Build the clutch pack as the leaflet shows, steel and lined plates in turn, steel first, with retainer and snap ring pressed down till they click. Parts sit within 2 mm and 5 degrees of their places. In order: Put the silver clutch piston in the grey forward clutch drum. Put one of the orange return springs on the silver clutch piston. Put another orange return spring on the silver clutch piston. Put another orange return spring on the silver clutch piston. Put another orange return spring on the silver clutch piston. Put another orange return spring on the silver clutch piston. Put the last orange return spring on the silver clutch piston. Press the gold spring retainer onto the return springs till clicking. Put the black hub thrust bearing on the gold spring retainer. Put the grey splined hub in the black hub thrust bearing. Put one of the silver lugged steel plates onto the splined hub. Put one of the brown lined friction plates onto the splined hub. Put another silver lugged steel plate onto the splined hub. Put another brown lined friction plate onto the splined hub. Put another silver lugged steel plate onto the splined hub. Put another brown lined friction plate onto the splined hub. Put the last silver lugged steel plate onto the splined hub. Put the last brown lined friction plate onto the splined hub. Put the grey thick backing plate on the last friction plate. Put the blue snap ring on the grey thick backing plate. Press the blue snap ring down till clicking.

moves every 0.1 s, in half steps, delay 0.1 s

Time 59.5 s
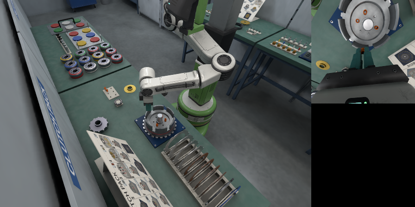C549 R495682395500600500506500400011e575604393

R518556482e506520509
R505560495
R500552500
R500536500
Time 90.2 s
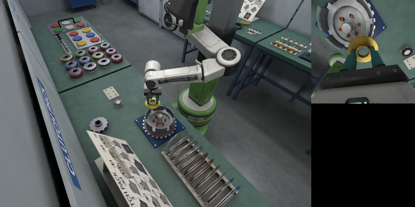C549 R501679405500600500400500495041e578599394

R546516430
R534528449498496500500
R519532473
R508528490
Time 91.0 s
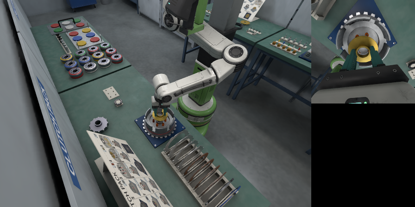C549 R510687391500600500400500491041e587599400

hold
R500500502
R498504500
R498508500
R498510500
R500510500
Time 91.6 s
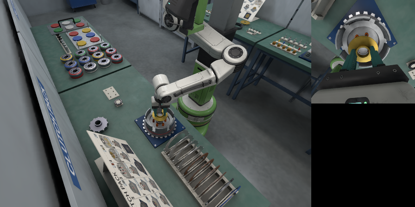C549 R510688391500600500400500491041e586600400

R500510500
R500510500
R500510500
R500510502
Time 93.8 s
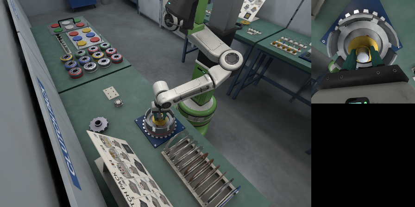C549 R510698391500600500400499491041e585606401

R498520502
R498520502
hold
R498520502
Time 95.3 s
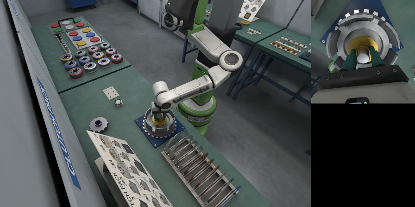C549 R510698391500600500400500491041e585607401

hold
R498500502
R498502502
R498504502
R498506502
R498508502
R498510502
R498512502
R498514502
R498516502
R498518502
R498520502
R498522502
R498524502
R498526502
R498528502
hold
R498530502
R498532502
hold
hold
R498534502
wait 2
R498528502
R498522502
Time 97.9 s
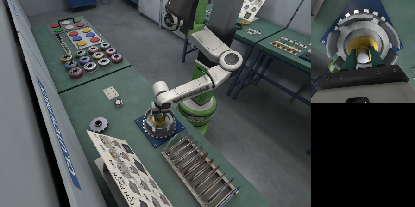C549 R510698391500600500400500491041e585607400

R498514502
R498508502
R498502502
R498496502
hold
hold
R500498500500500500500
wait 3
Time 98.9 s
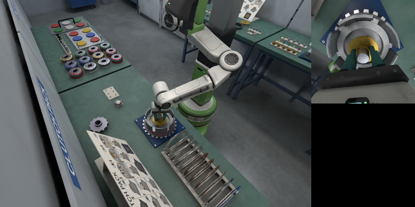C549 R510698391500600500400500491041e585607400

R500500500500500500515
hold
hold
hold
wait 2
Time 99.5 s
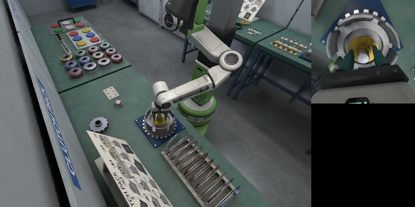C549 R510698391500600500400500491056e585607400

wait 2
R500484502
R498468502
R498452502
R497444503500502500512
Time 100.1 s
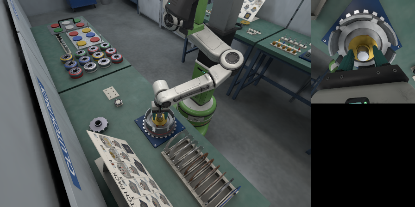C549 R509695391500600500400500491056e585605400

R479448515
R457462528500504500500
R430480544500506500500
R414494554500506500500
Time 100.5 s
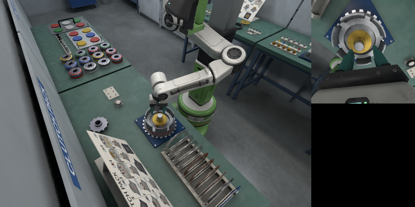C549 R505685394500600500400500493056e584600398

R403504561502506500500
R403510561502506500500
R403512561500506500500
R403512561500508500500
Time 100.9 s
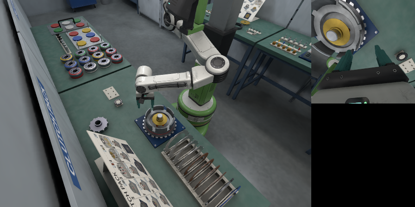C549 R486685406500600500400500497068e565606389

R405514562500508500500
R405516560500506502500
R405520560500506502500
R407524560500506500500
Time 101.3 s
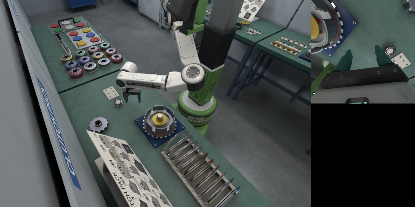C549 R466688418500600501400500502068e540614385

R408530557498506500500e384528513
R414538556498506502500
R428550547500506502500
R446558534500506500500
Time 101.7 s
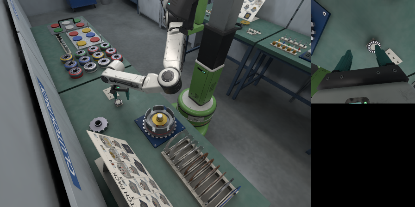C549 R447695430500600500400500506068e516621387

R469552517
R489538507
R500520500
hold
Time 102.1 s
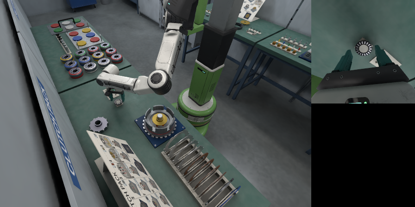C549 R440705435500600500400500509068e508627392

hold
hold
R500500500
R498504500
R498506500
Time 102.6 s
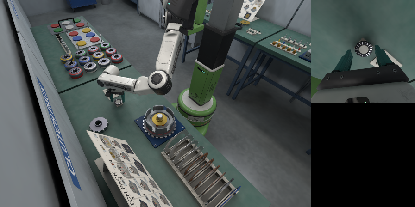C549 R440706435500600500400500509068e508628392

R498508500
R498508498
R498508500
R500508500
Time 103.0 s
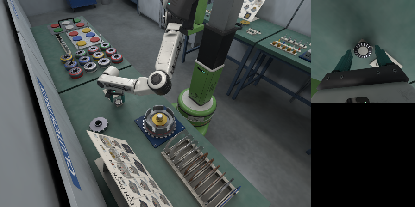C549 R439708435500600500400500509068e508629393

R500508500
R500508500500500502460
R500508500500500502460
R500506500500500500460
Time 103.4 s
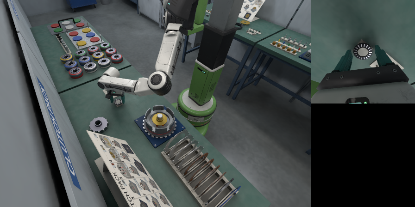C549 R439710435499600500400499509068e508629393

R500502500
hold
R500498500500500500460
R500500500500500500460
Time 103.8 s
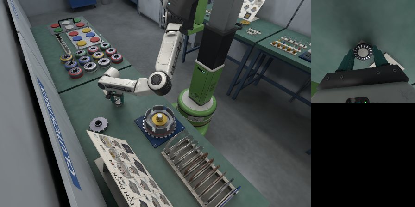C549 R439710435500600500400500509055e508630394

R500500502500500500490
R500498502500500500490
R500500502500500500490
R500500500
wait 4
R502484500
R503468497
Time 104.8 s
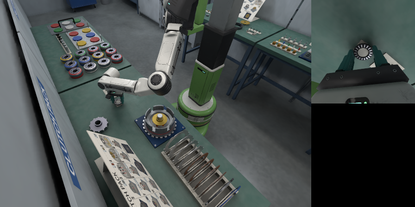C549 R439710435500600500400500509055e508630394

R518446488500498500500
R536432478500494500500
R561434462500494500500
R581444449500494500500e591454467
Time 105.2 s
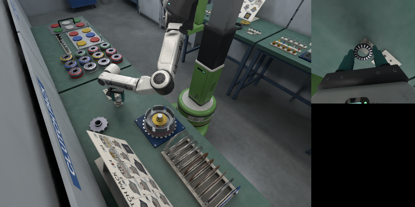C549 R443701433499600500400499507055e512625390

R592456443500494500500
R596464442502494498500
R595472440502492498500
R597476439500492498500
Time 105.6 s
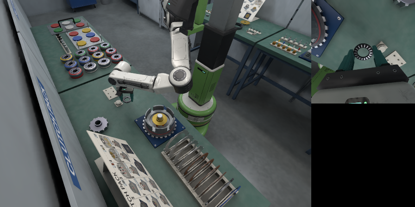C549 R461691421499600500400499503055e534616385

R597480439500494500500
R597480439500494500500
R599480439500494500500
R599482439500494498500
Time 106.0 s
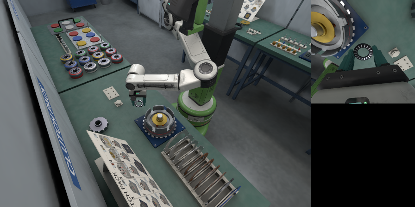C549 R481686409499600500400499498055e559609387

R597486439500494500500
R593492440500492500500
R579502450
R561514462500496498500
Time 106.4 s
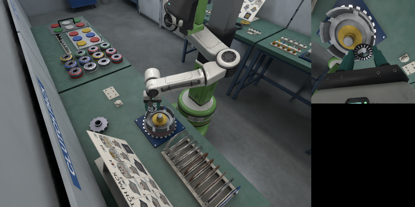C549 R501683396499600500400499493055e581601396

R536524478
R516526490
R503518497500500500500
R500506500
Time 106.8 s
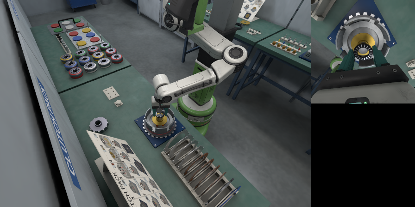C549 R510688391500600500400500491055e587601401

hold
hold
R500500500
R498504502
R498508502
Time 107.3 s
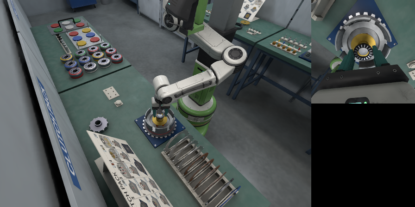C549 R510689391500600500400500491055e587601401

R500510500
R500510500e495500497
R500508500
R500508500
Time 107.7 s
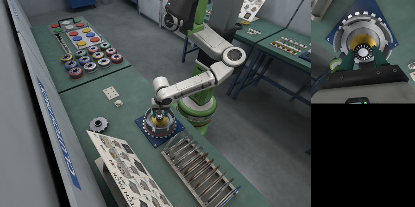C549 R510691391500600500400500491055e586602400

R500510502
R500510502
R500510500
R500510500
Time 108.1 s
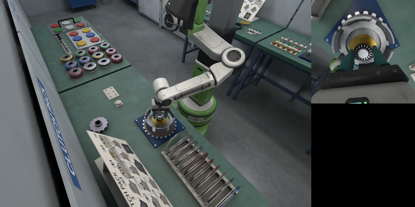C549 R510693391500600500400500491055e586603400

R498510500
R500508500
R500508502
R500508502
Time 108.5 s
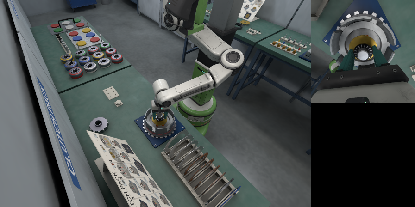C549 R510695391500600500400500491055e586605400

R500506500
hold
hold
R500500502
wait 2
R500500500500500500513
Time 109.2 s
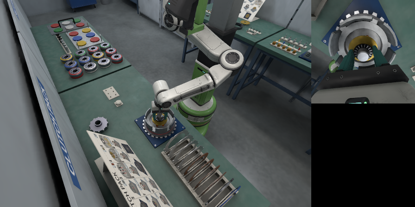C549 R510696391500600500400500491055e585605401

hold
hold
hold
hold
hold
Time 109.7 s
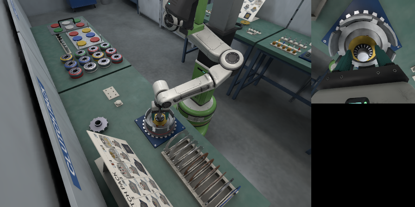C549 R510696391500600500400500491068e585605401

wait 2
R500486502
R500472502
R498456500
R492448500500502500490
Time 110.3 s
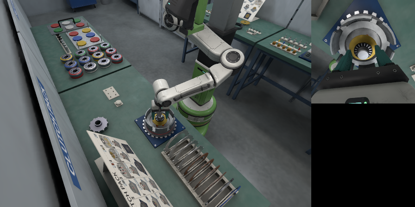C549 R510694391500600500400500491068e586604400

R467450499500506500500
R438462497500508500500
R411478497500510500500
R397490496500510500500
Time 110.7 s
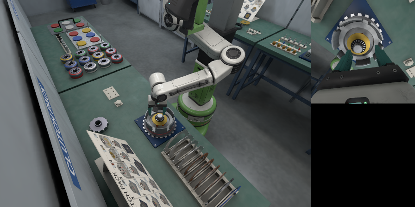C549 R503684391500600500400500495064e581599396

R389498498500512500500
R387502498500512500500
R389504498500512500500e385510464
R389504498500512500500
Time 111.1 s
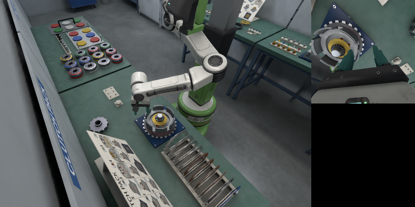C549 R481683390500600500400500503058e561603386

R388504496498512500500
R389506498500512502500
R390506496500512502500
R390508496498512500500
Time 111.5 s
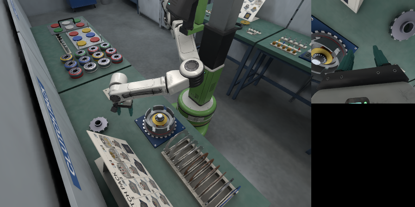C549 R458684390500600500401500511058e537605382

R388512496498512500500e389508508
R391518498498512502500e390506514
R393524497498512502500
R399532496498512502500
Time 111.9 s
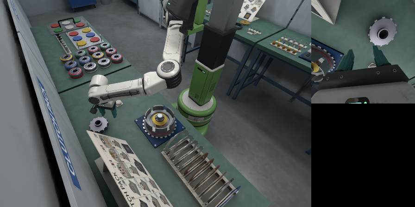C549 R435687389500600500402500520058e514607383

R418544498500510500500
R440552497500508500500
R467546497
R489536496
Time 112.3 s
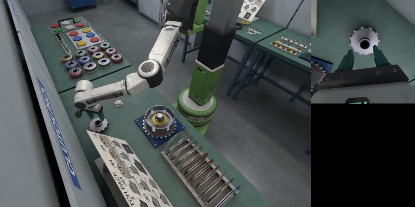C549 R417696389501600501404501527058e496613390

R500520498498500502500
hold
R502500500
hold
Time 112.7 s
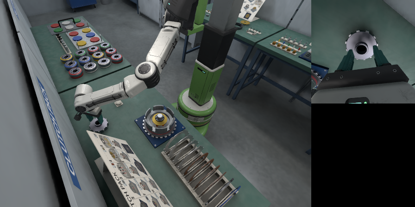C549 R416701388500600501404500528058e494616392

hold
R500500500
R502502500
R504506499
R506508499
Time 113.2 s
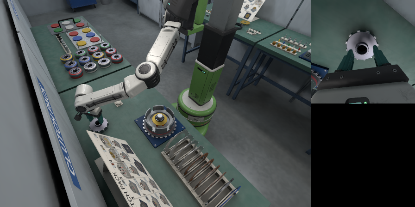C549 R416701388500600500404500528058e494616392

R503508497498500500500
R503508497
R502510500
R502510500
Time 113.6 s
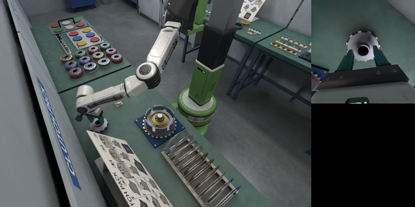C549 R417703388500600500404500528058e495617392

R500510500
R500510500
R500508500500500500460
R500506500500500500460
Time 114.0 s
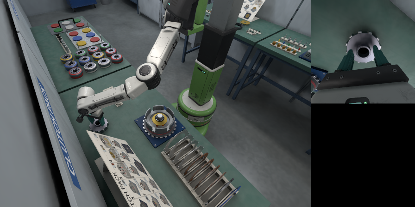C549 R417705388500600500404500528058e495618393

R500504502500500500460
R500502502500500500460
R500500500500500500460
R500500500500500500490
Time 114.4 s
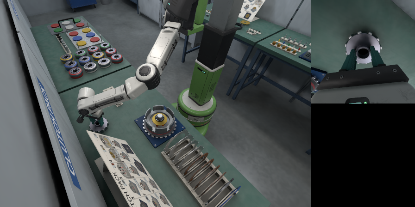C549 R417706388500600500404500528042e494619393

R500500500500500500490
R500500500500500500490
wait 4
R502486500500502500500
R506470501500504500500e510478488
R525442501500510500500e531462473
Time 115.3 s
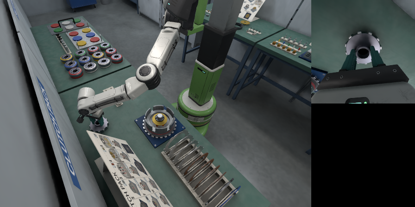C549 R417705388500600500404500528042e495619393

R549426501500514500500e557454463
R576422502500518500500e585456459
R593428504502522500500e596458462
R603438504502522500500e606462468
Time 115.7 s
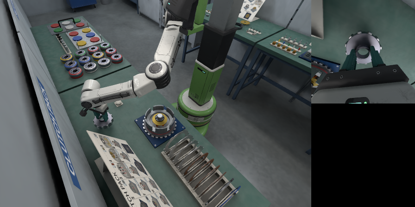C549 R429692388500600499408500539042e505611386

R608448505500522498500e605464477
R610454504500522498500e609466484
R612456504502522500500e607460491
R613458503502522500500e613468500
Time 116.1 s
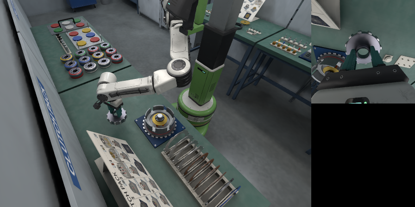C549 R451682389500600499415500553042e527604381

R613462503500522500500e618492513
R612464506500522500500e622498522
R612466506502522500500e617494529
R613470503500522500500e617490538
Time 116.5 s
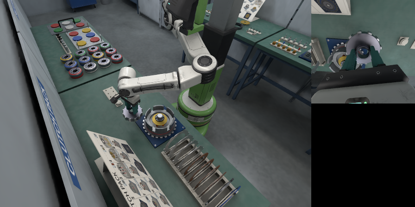C549 R474676390500600499425500566042e552600383

R615474503500522500500e614480544
R615482503500522500500e612470551
R612490504500522498500
R591508504500518500500
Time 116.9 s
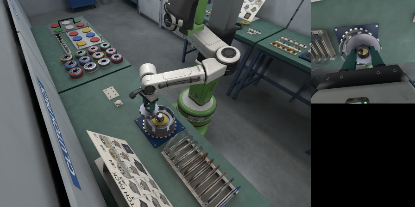C549 R497672390500600499436500577042e575597392

R568522503502512500500
R539528502502506500500
R516526500
R502516502
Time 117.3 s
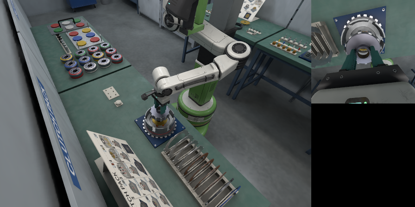C549 R510677391500600500442500582042e588596401

R500502500
hold
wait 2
R498496500
R498500500
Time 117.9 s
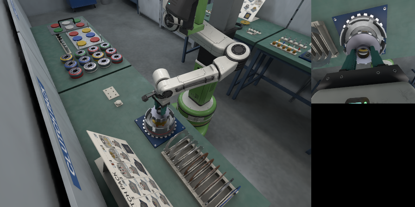C549 R510679391500600500442500582042e589598401

R498504500500502498500
R500506502
R500506502
R500506500
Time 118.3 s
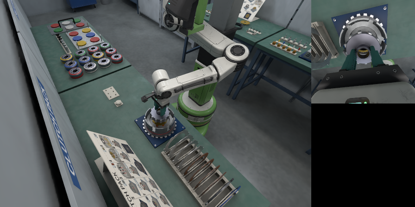C549 R509681391501600500443501582042e588599401

R500504500
R500504500
R500504500
R500506500
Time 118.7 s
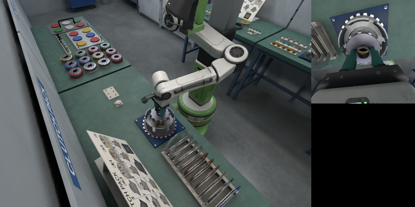C549 R509683391501600500443501582042e587600401

R500506500
R500506502
R500506502
R500504500
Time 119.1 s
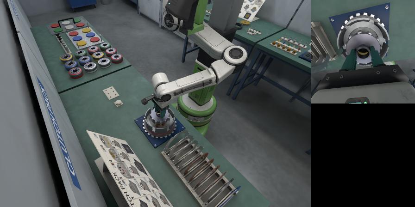C549 R509685391501600500443500582042e587601401

R500504500
R500504500
R500506500
R500506500
